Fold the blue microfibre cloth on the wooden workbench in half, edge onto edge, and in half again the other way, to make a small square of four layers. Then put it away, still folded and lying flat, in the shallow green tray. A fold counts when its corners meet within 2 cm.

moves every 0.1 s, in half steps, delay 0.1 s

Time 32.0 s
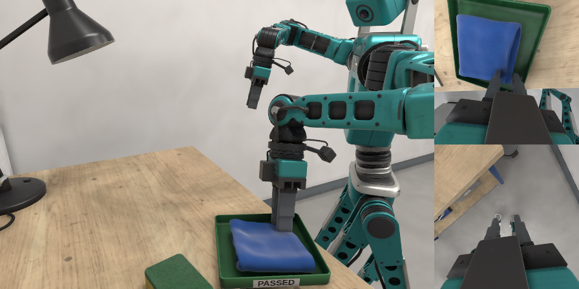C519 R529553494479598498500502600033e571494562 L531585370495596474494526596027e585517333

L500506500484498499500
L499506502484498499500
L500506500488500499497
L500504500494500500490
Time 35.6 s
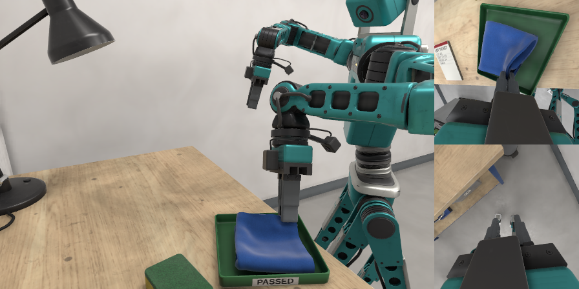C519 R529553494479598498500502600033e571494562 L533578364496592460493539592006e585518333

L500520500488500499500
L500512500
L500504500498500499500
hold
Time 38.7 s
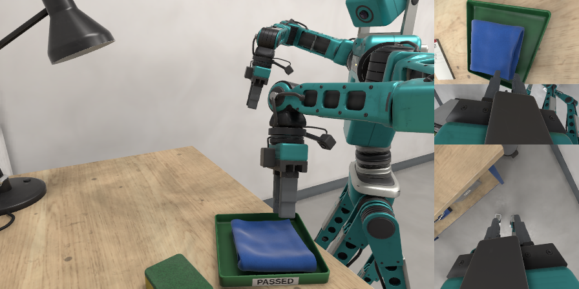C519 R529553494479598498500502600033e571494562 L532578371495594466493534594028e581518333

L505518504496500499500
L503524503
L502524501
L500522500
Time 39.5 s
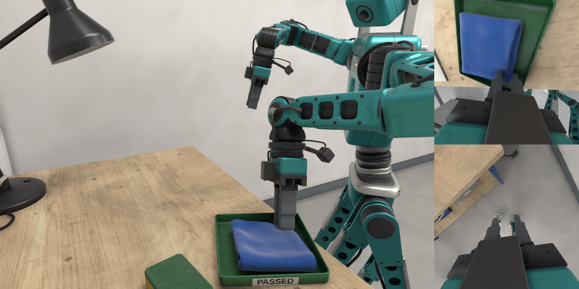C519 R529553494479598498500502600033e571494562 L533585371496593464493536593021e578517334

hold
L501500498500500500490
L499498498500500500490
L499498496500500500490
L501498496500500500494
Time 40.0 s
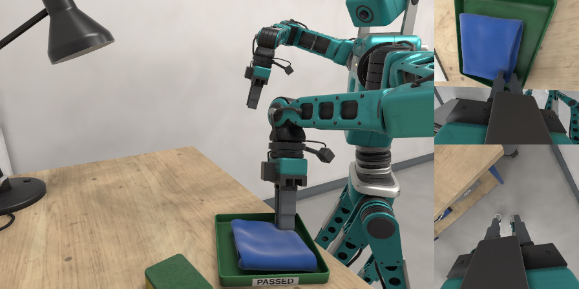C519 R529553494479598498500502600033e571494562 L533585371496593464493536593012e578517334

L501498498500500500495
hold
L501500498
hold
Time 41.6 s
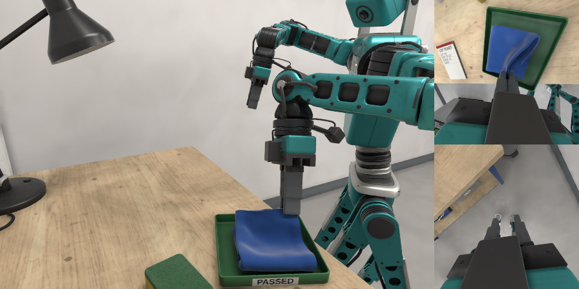C519 R529553494479598498500502600033e571494562 L533572362496593464493536593006e589518333

hold
hold
L501488490
L500476477
L500466465
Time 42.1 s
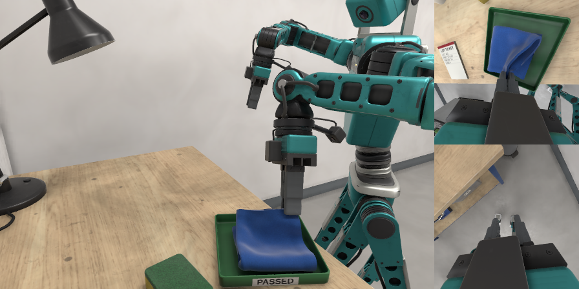C519 R529553494479598498500502600033e571494562 L533571361496593464493536593006e590519333

Re500500500 L501462454e537484500
Re500498500 L501464446e541470501
L501472444500500500500e541466503
L501482446499500502490
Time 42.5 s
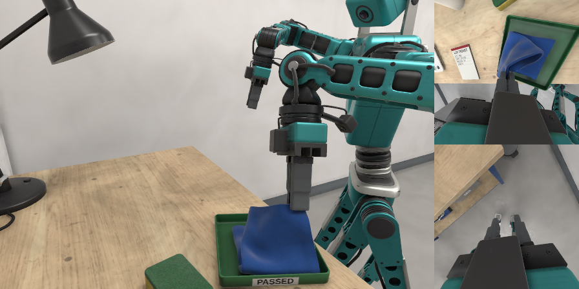C519 R529553494479598498500502600033e571494562 L533563352496593464493536593006e598516333

L502490455
L501494473
hold
hold
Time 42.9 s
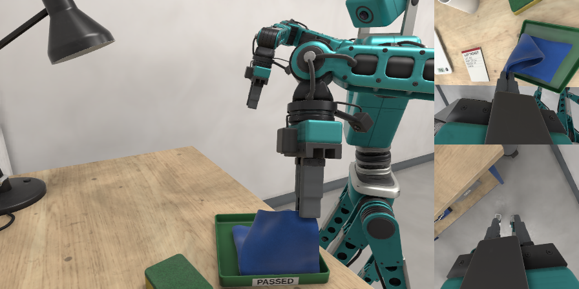C519 R529553494479598498500502600033e571494562 L533560342495593464493536593005e604513333

hold
hold
hold
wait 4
L500512521496500499500
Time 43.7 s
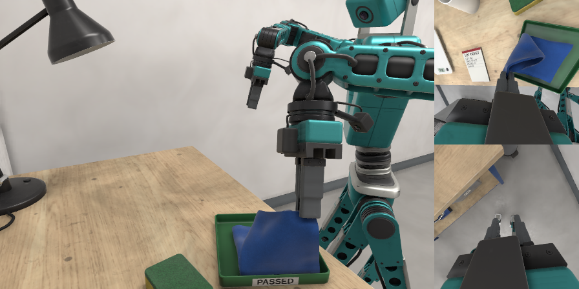C519 R529553494479598498500502600033e571494562 L533560342495593464493536593005e604513333

L502522544492498500500
L501530561488498499500
L502534567486500498500
L502540567486500498500
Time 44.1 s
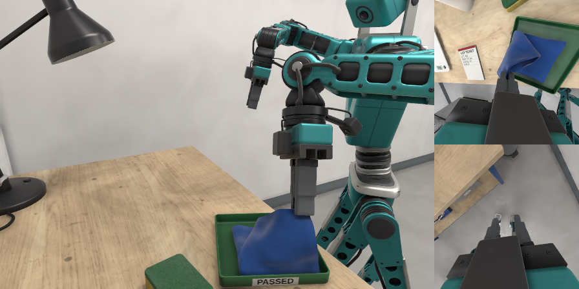C519 R529553494479598498500502600033e571494562 L534564351496591459492541591005e597512333

L503546561487498501500
L503548549490498499500
L501546534492500500500
L500544523494500500500
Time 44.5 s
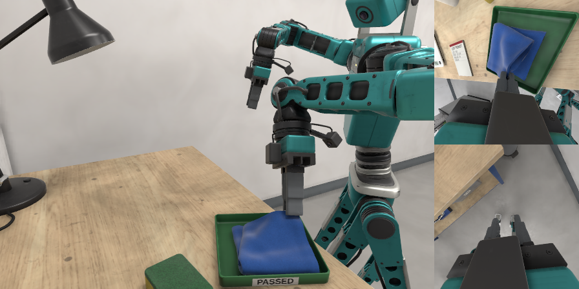C519 R529553494479598498500502600033e571494562 L534574364497586450492550586005e579513334

L500538515
L500522506498500499500
hold
hold
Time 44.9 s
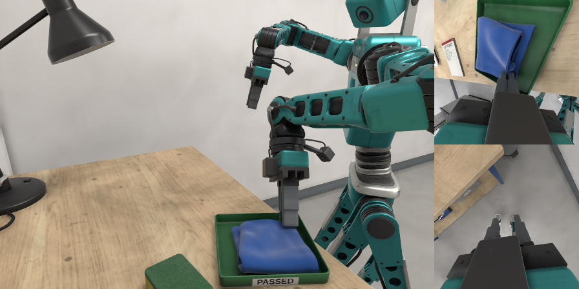C519 R529553494479598498500502600033e571494562 L534582367497585447492553585005e572515335

hold
L499488498
L495478496
L491470495
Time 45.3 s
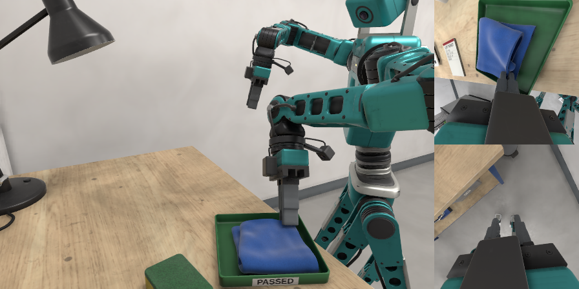C519 R529553494479598498500502600033e571494562 L534580367497585447492553585005e572515335

L486466492
L481472493
L483484495
L488492499
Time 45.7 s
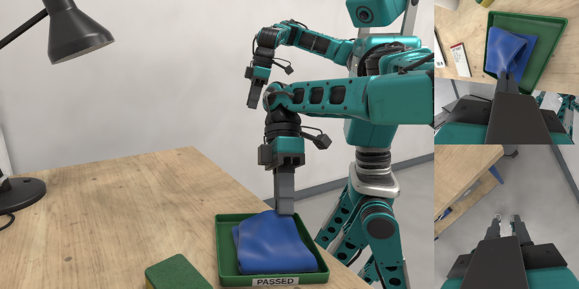C519 R529553494479598498500502600033e571494562 L531574366497585447492553585005e573515335

hold
hold
hold
L502488492502500501500
L502474486506500500500
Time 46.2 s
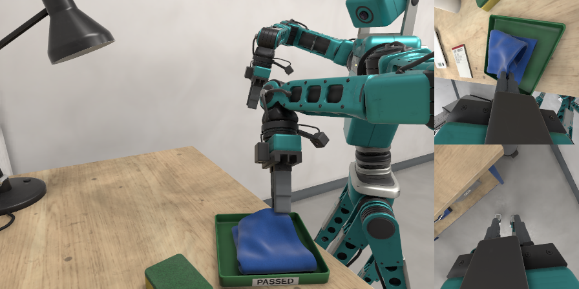C519 R529553494479598498500502600033e571494562 L530573365497585447492553584005e573515335

L504466480506500500500
L502468478506500502500e540500491
L500476479504500501500
L499484483504500499500
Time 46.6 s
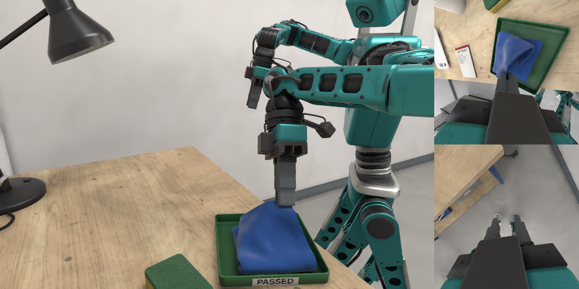C519 R529553494479598498500502600033e571494562 L530567362496587451492549587005e581514333

L499492489
hold
hold
hold
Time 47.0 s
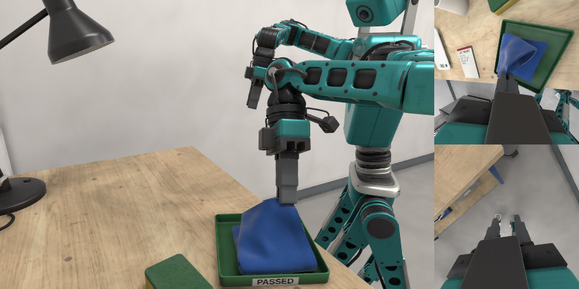C519 R529553494479598498500502600033e571494562 L530565359497588453492547588005e584514333

hold
L495504511500500515500
L490508520499500527500
L490512520498500530500
L492512514499500525500
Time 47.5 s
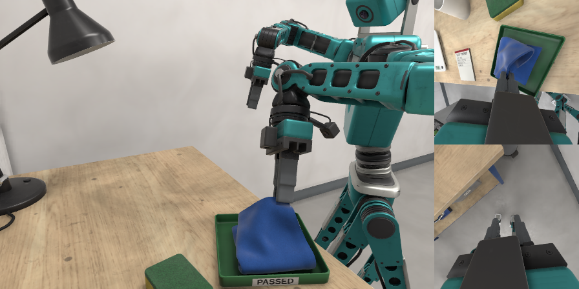C519 R529553494479598498500502600033e571494562 L528566362486586452486547587005e584513333

L496506507501500513500
hold
hold
L498500499
L498500501502500501500
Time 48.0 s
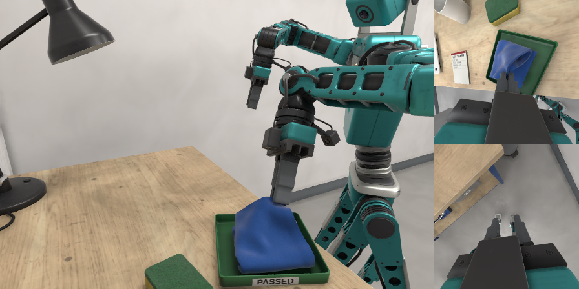C519 R529553494479598498500502600033e571494562 L528567363478585452482545587005e586513333

L495506509506502502500
L496512515510504501500
L499518516509502498500
L504520514504500495500
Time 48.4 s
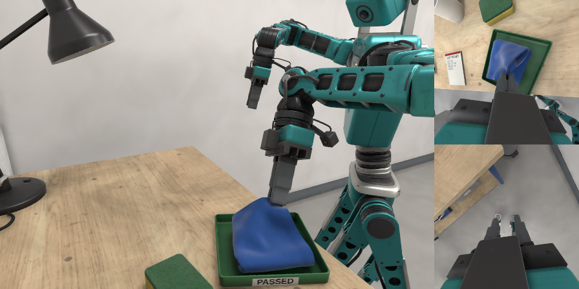C519 R529553494479598498500502600033e571494562 L527569365477587456484541590005e586513333

L511524512499500489500
L520530510496500484500
L523532509495498482500
L521534506493498481500
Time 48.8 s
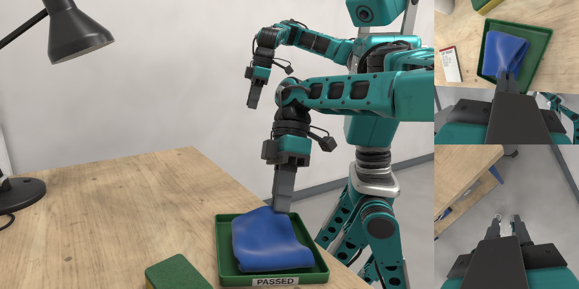C519 R529553494479598498500502600033e571494562 L530575368485588455487543589005e581513333

L517534505492500483500
L512528503494500486500
L506516502496500493500
hold
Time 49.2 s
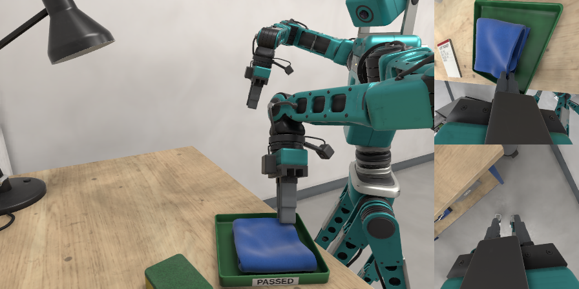C519 R529553494479598498500502600033e571494562 L533581369496587451492549587005e573515335

hold
L500500500
L500500500500500500523
L501500498
hold
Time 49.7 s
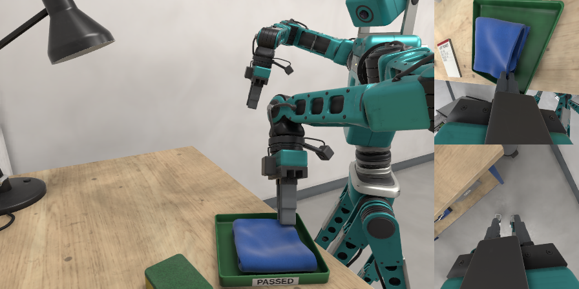C519 R529553494479598498500502600033e571494562 L533582369496587450492549587006e572515335

L500496500502500499500
L499490502508500500500
L498480506516502501500
L498474508523502500500
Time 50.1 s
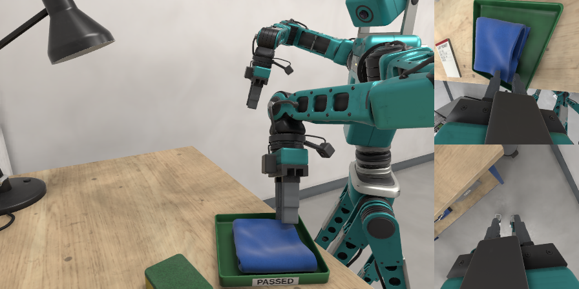C519 R529553494479598498500502600033e571494562 L533580369496589454492545589028e574515335

L496482505516500501500
L498494501
hold
L500500500
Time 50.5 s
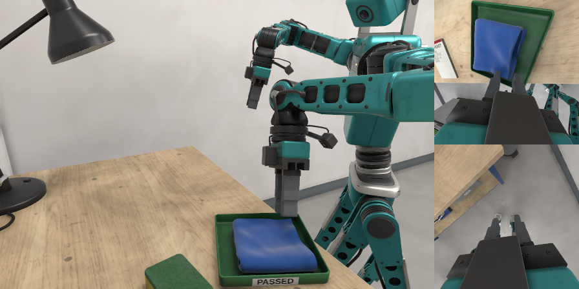C519 R529553494479598498500502600033e571494562 L533577370495593463493537593028e580513333

L498498499502500501479
L487494496512502501500e522504496
L472488490525502501500e534506497
L454490485531502501500
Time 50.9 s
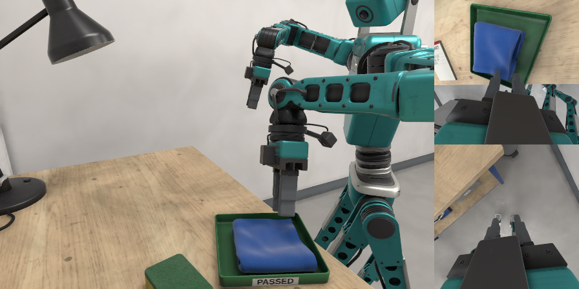C519 R529553494479598498500502600033e571494562 L531576369495595469493531595028e582514333

L445496482533502501500
L450510486529502500500
L461520491523502500500
L478530498513502499500
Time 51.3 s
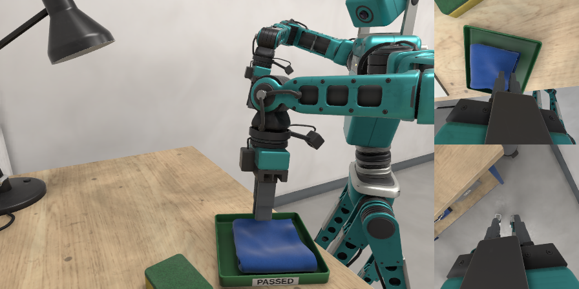C519 R529553494479598498500502600033e571494562 L520577366495600492494508600008e586514333

L492534500
L498528499
L500518500
hold
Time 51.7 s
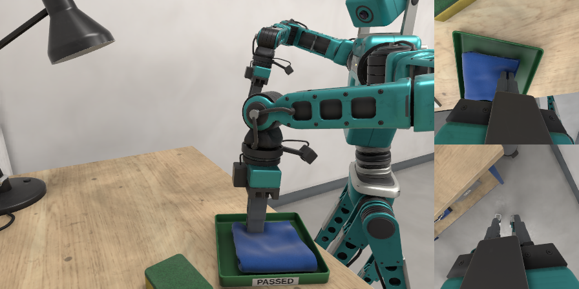C519 R529553494479598498500502600033e571494562 L518583366495600495495505600004e584514333

hold
L502486499
L509470496
L530464490
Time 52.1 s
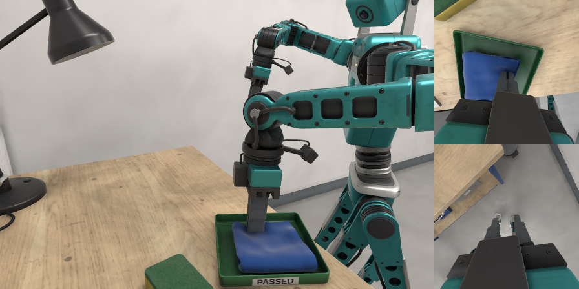C519 R529553494479598498500502600033e571494562 L518581366495600495495505600004e584514333

L551468483e561504497
L560488480
L555510482
L534526489
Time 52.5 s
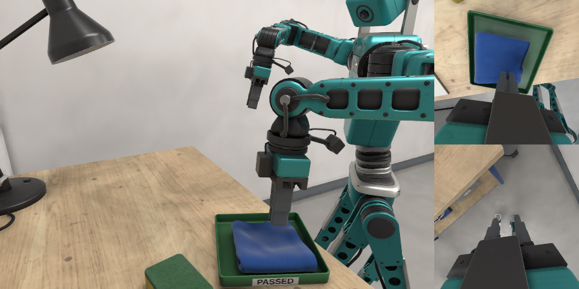C519 R529553494479598498500502600033e571494562 L529577362495600495495505600004e596514333

L514532496
L502528499
L500520500
hold
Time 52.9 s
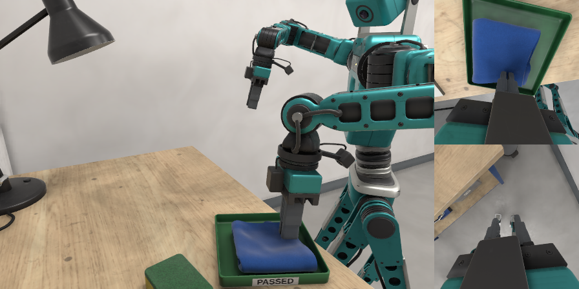C519 R529553494479598498500502600033e571494562 L532583361495600495495505600004e600513333

L500502500
hold
hold
L499486502
L500472506498500499500
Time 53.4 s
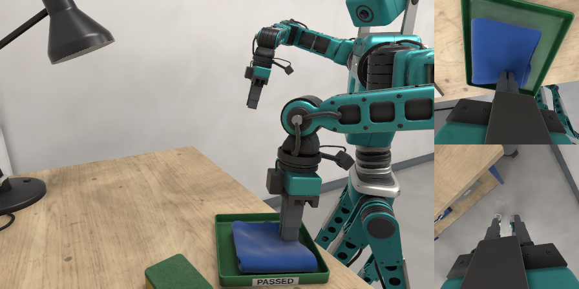C519 R529553494479598498500502600033e571494562 L532583361495600495495505600004e600513333

L503466518489498501500
L503470532481498501500
L503482540477498502500
L503492540475498501500
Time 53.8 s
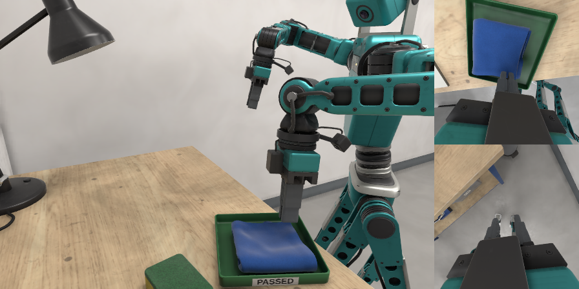C519 R529553494479598498500502600033e571494562 L533576366494599485494515599004e597512333

L503498526
hold
hold
hold
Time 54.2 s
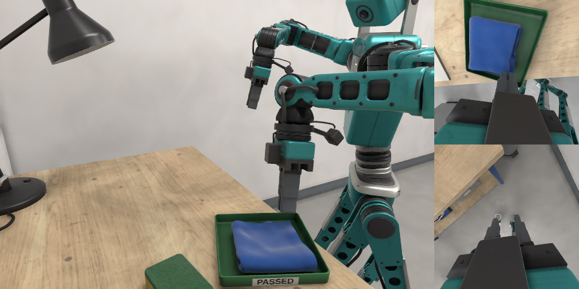C519 R529553494479598498500502600033e571494562 L533576371494597476493523597004e589513333

L503474497504500499540e516506501
L508446494511502497540e536512498
L518432487518502497540
L528428481520500495540
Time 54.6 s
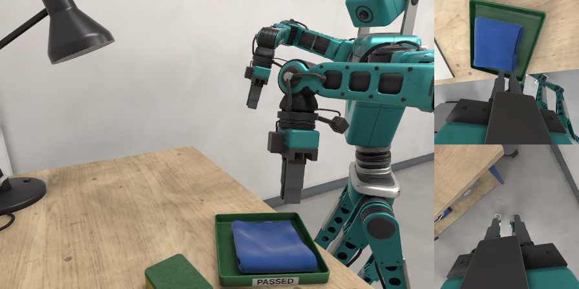C519 R529553494479598498500502600033e571494562 L535568370495598482494518598017e593514333

L540432476520500495540
Re500502500 L546440471518500495540e571492512
L546454471516500494540e568472515
L538468476512500495540e560462517
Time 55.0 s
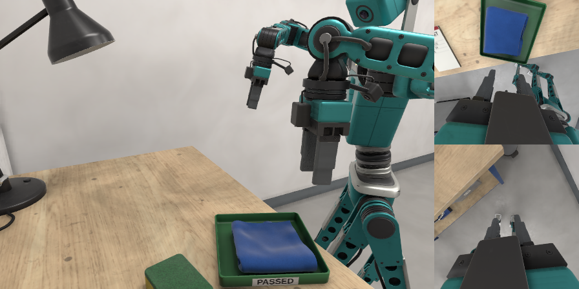C519 R529553494479598498500502600033e571494562 L544554364498600496495504600053e607514334

L521484485507500498532e534476512
Le509490505
L500500500
hold
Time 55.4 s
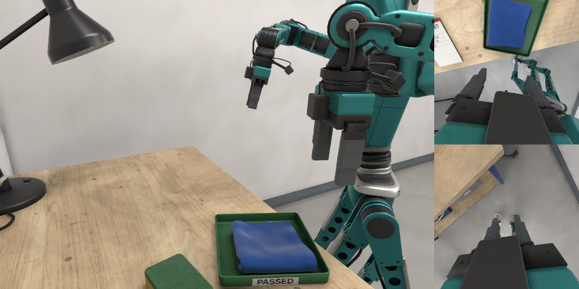C519 R529553494479598498500502600033e571494562 L547551361500600501495499600089e616509337

hold
hold
hold
hold
